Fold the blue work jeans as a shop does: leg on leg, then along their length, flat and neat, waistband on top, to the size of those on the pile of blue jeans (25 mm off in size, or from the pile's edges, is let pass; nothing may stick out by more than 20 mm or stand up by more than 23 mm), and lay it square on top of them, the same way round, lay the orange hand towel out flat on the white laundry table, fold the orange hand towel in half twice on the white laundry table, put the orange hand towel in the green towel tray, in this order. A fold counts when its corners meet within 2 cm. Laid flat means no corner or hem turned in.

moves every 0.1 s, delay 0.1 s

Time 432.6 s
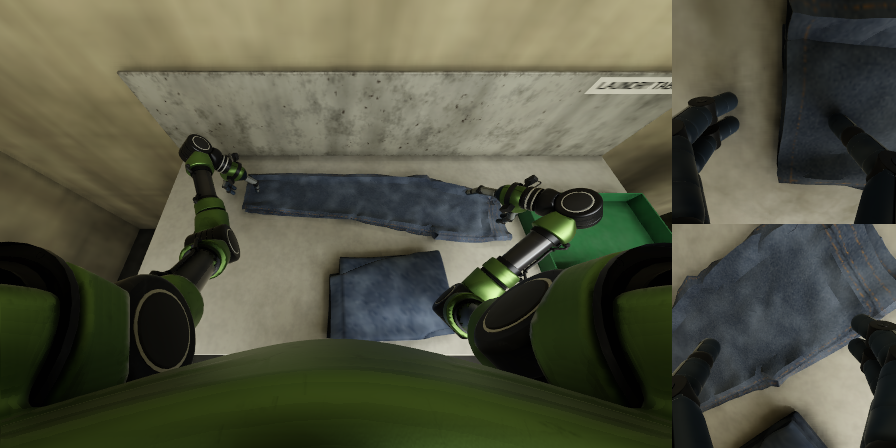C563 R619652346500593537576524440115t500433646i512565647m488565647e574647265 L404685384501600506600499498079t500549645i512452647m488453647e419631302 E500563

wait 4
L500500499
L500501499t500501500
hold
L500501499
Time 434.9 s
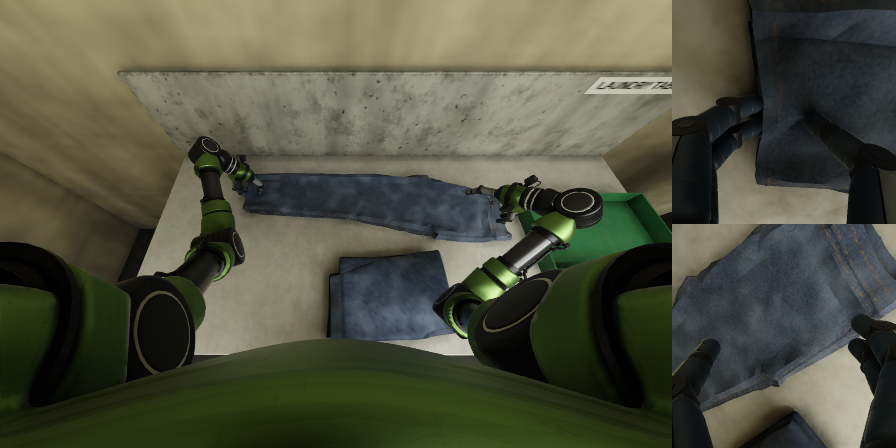C563 R618652346500593537576524440115t500433646i512565647m488565647e574647265 L411686384501600505600499498032t500525646i512475647m488475647e421633301 E500563

L509502499t500495500i500506500m500506500
L507501498
Lt500497501i500506500m500506500
Lt500497501i500506500m500506500
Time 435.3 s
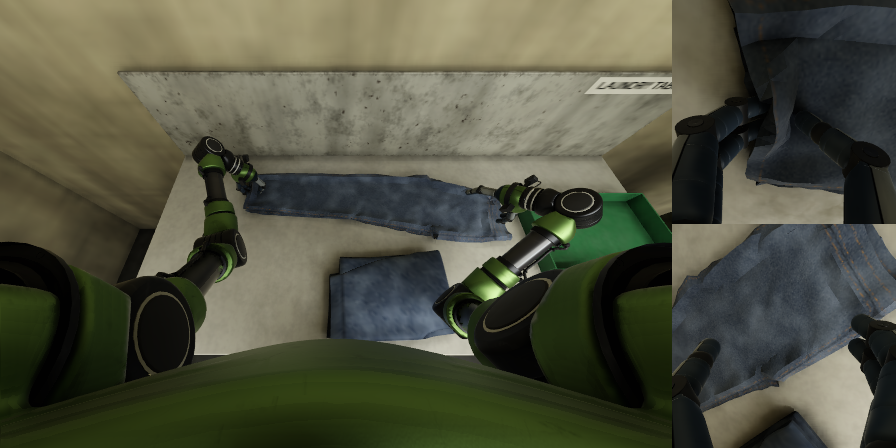C563 R619652346500593537576524440115t500433646i512565647m488565647e574647265 L414686384501600505600499498020t500518645i512481647m488480647e423634300 E500563

L501502499t500497501i500506500m500506500
Lt500496500i500506499m500506499
L500502499t500495500i500506499m500507499
Lt500495500i500506500
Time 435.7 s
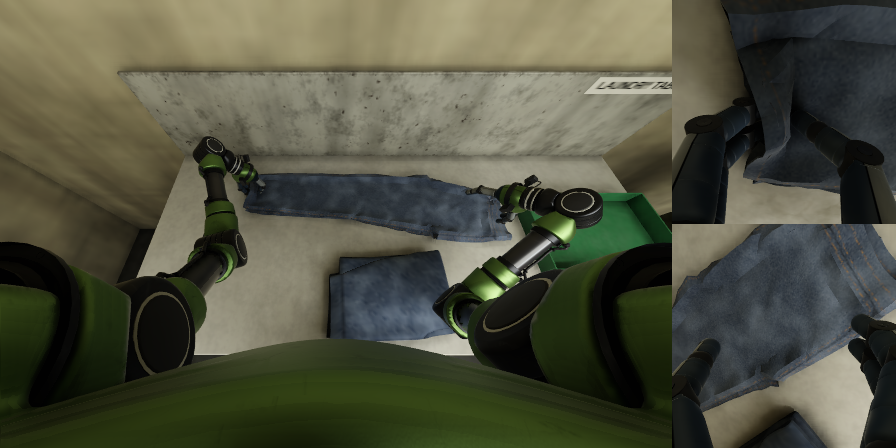C563 R618652346500593537576524440115t500433646i512565647m488565647e574647265 L414686384501600505600499498012t500514645i512486647m488485647e423634300 E500563

Lt500495500m500506500
Lt500500499i500506500m500506500
Lt500501499i500507499m500507499
Li500508499m500508499
Li500508499m500508499
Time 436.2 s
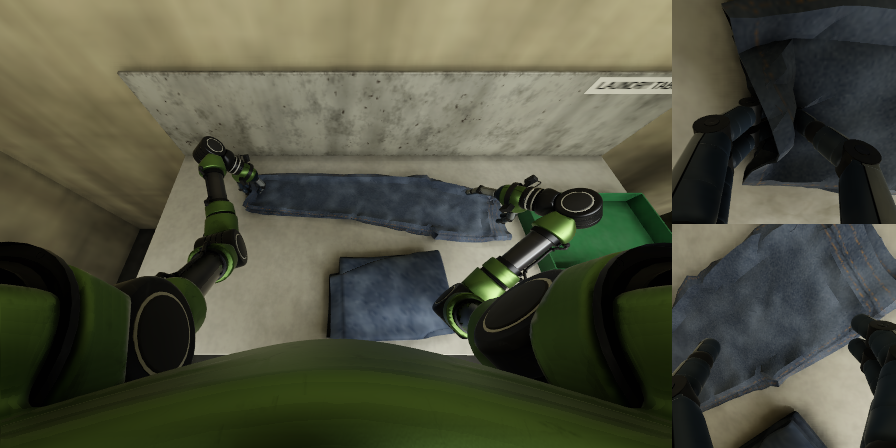C563 R618652346500593537576524440115t500433646i512565647m488565647e574647265 L414686384501600505600499498007t500514646i512490648m488489648e423634300 E500563

Lt500499500i500508499m500507499
Lt500499500m500508499
Lt500495498i500506497m500506497
Lt500488496i500510495m500511495
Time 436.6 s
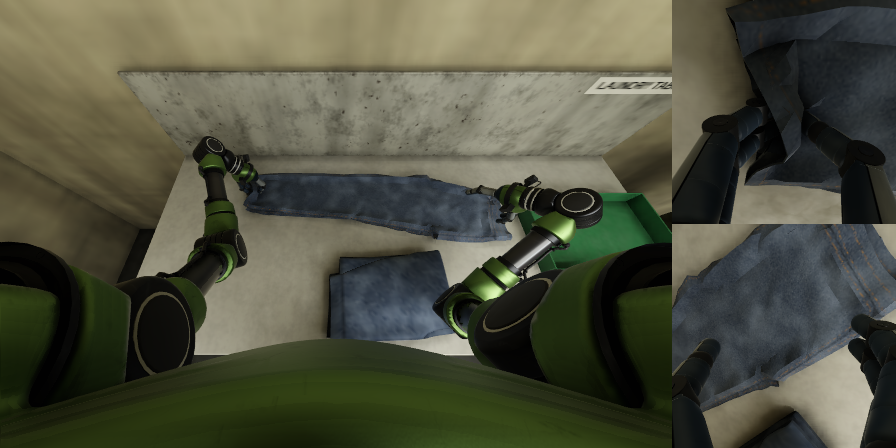C563 R618652346500593537576524440115t500433646i512565647m488565647e574647265 L414686384501600505600499499005t500517646i512495648m488493648e423634300 E500563

Lt500483493i500514493m500514493
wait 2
Li500512494
hold
L501499499
L503495498501500500500
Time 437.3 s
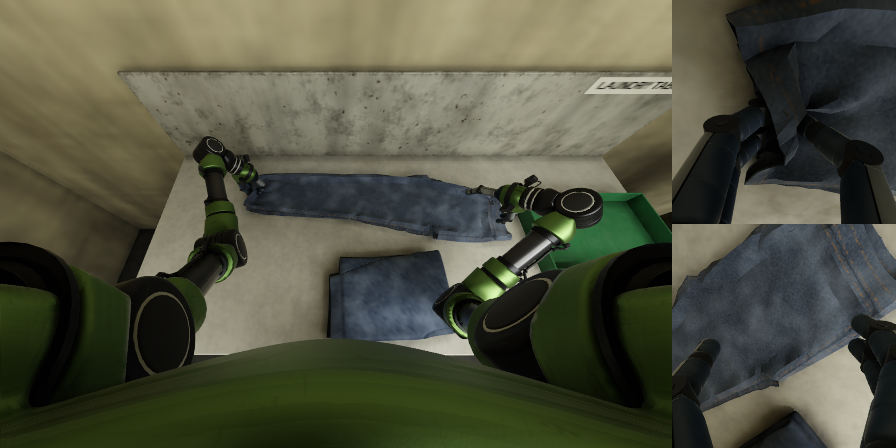C563 R618652346500593537576524440115t500433646i512565647m488565647e574647265 L414686384501600505600499498000t500513645i512497647m488495647e423634300 E500563

L506491498503500499500
L509486498505500498500
L511481498506500497500
L512477497507501497500
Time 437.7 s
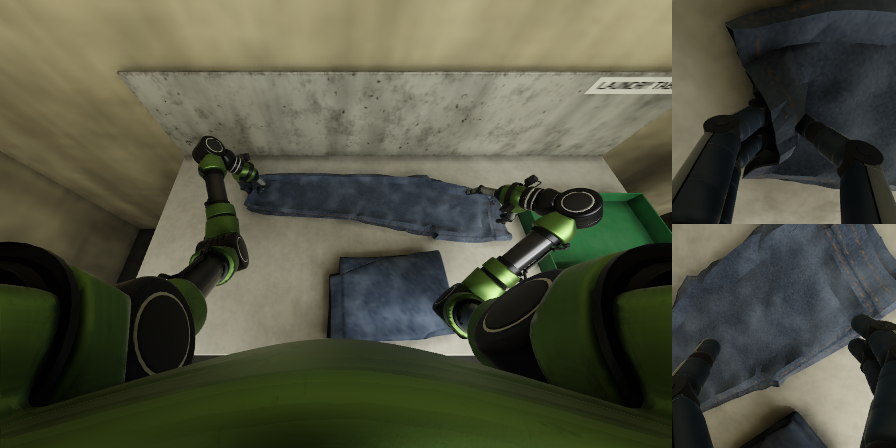C563 R619652346500593537576524440115t500433646i512565647m488565647e574647265 L416683383502600509600498498000t500513645i512497647m488496647e424635298 E500563

L513476497508501496500
L514475497508501496500
L513477497507500496500
L511479497506500497500
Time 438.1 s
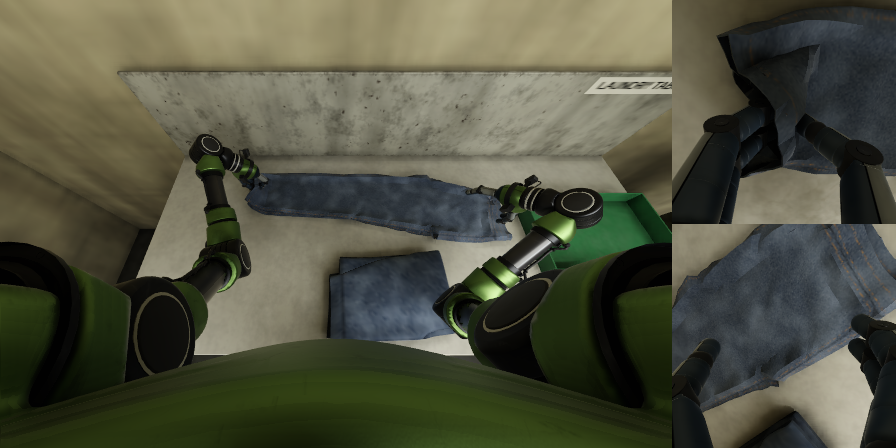C563 R619652346500593537576524440115t500433646i512565647m488565647e574647265 L420676383506598517600494497000t500513645i512497646m488496647e425638294 E500563

L509484497505500497500
L506488498
L504492499502500499500
hold
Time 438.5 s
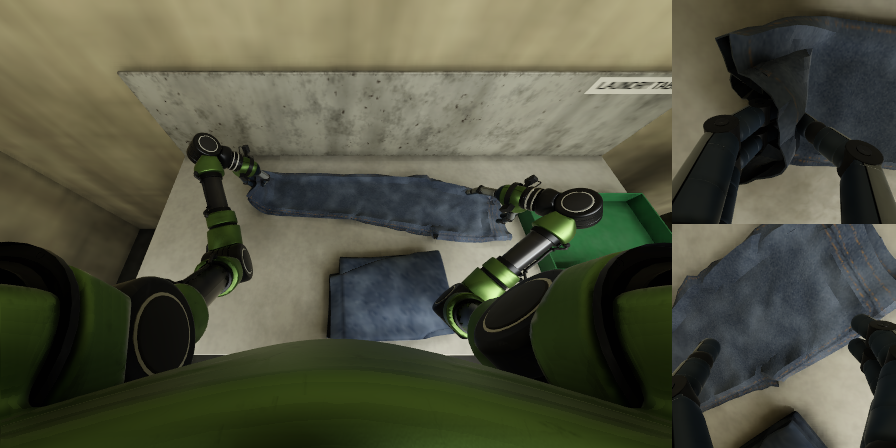C563 R618652346500593537576524440115t500433646i512565647m488565647e574647265 L423671383509597522600492497000t500513645i512497646m488496647e426639292 E500563

hold
hold
L502497498501500499500
L506493498502501499500
L512489497503501499500
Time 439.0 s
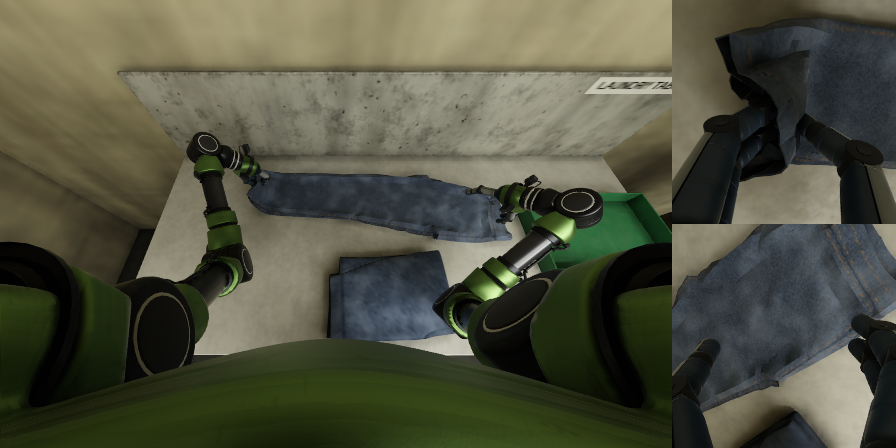C563 R619652346500593537576524440115t500433646i512565647m488565647e574647265 L424670383509597523600491497000t500513645i512497646m488496647e427639292 E500563

L518484497504501499500
L524480497506501499500
L529476497507501499500
L532473496508502499500
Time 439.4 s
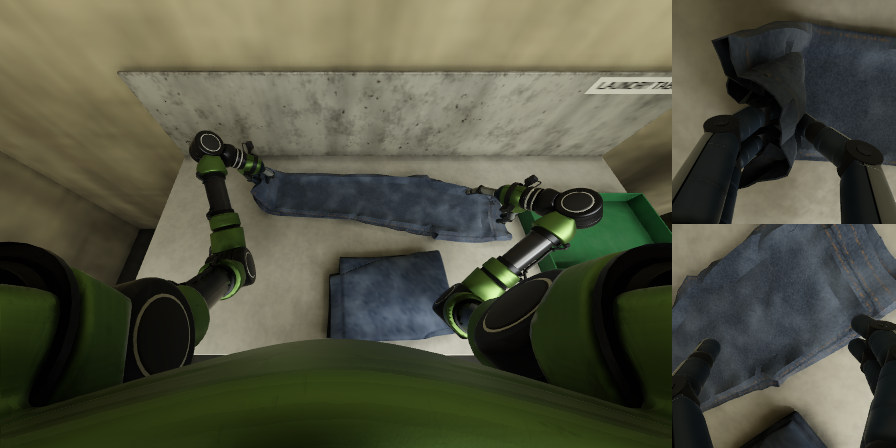C563 R619652346500593537576524440115t500433646i512565647m488565647e574647265 L430665382510596527599491495000t500513645i512497646m488496647e428641290 E500563

L534473495507502498500
L536474494507502499500
L537477495506501500500
L539481495504500502500
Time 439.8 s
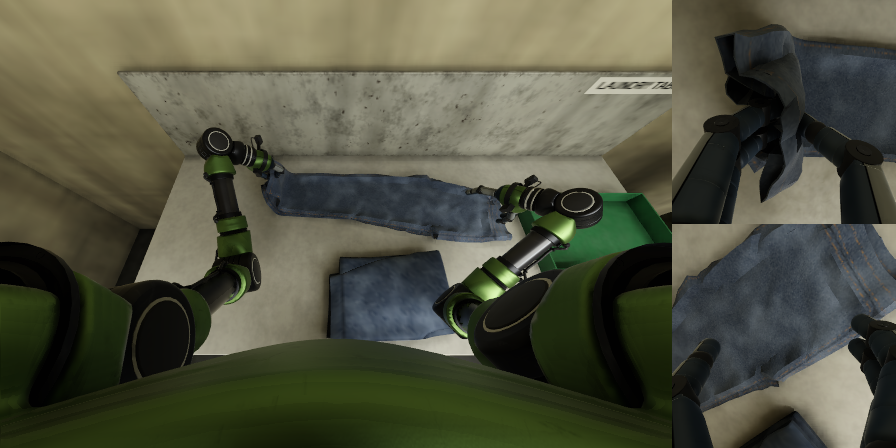C563 R618652346500593537576524440115t500433646i512565647m488565647e574647265 L441656381512593535599490492000t500513645i512497646m488496647e432642287 E500563

L541485495503499504500
L542488495502499506500
L543490495501499506500
L543491496501499506500
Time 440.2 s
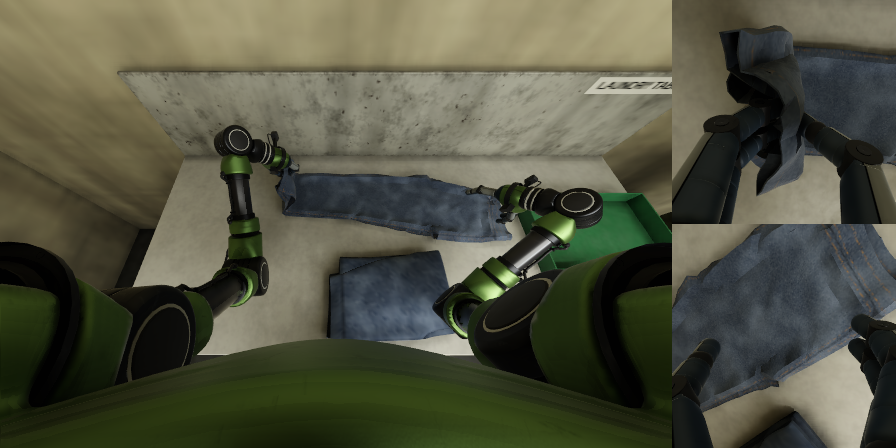C563 R618652346500593537576524440115t500433646i512565647m488565647e574647265 L454652380507592538600495493000t500513645i512497646m488496647e437643286 E500563

L543492496501499506500
L543493495501499507500
L543494495501499507500
L543498495499499508500
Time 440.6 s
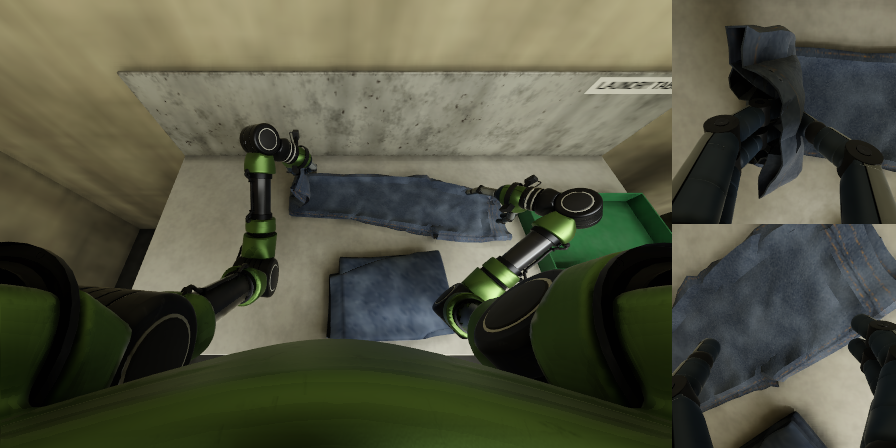C563 R618652346500593537576524440115t500433646i512565647m488565647e574647265 L468650379499592539600503494000t500513645i512497646m488496647e444643286 E500563

L543502495498499509500
L542508496496499510500
L541513496496499510500
L540514496495499510500
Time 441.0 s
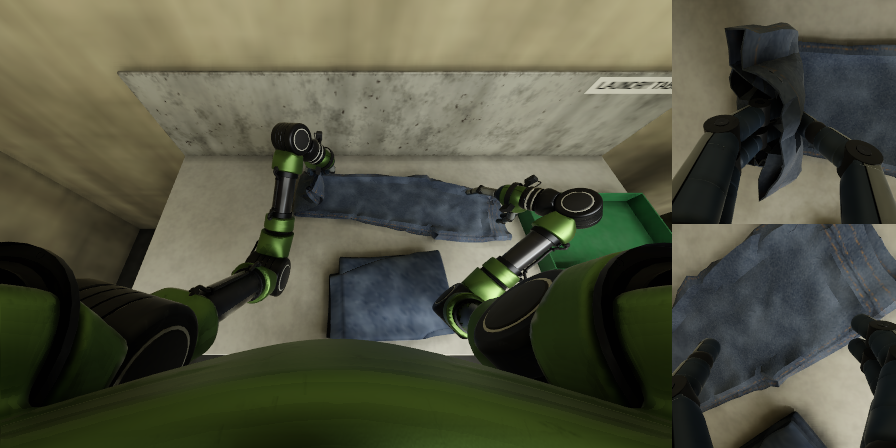C563 R618652346500593537576524440115t500433646i512565647m488565647e574647265 L482651378489593536599513495000t500513644i512497646m488496647e451642288 E500563

L541515495495499510500
L541515495496499510500
L541515495496498511500
L540516495495499511500
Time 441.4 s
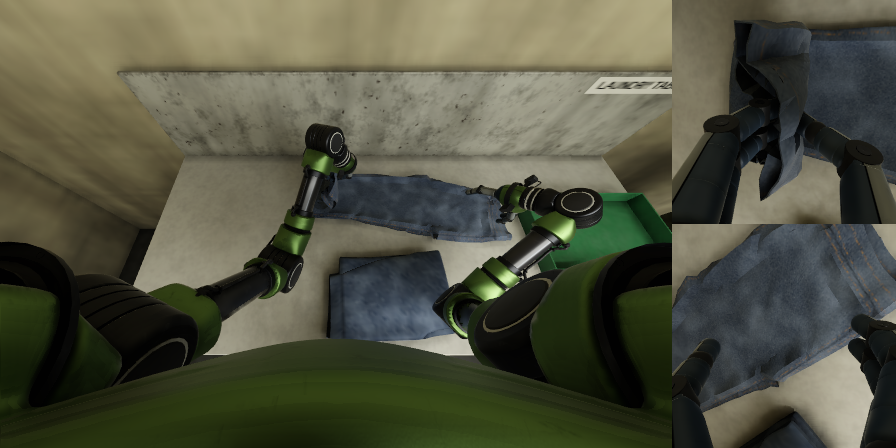C563 R618652346500593537576524440115t500433646i512565647m488565647e573647265 L495656376478592531597525496000t500513644i512497646m488496647e459639290 E500563

L539517495495499511500
L537520495495500510500
L536522495495500510500
L535525496494500510500
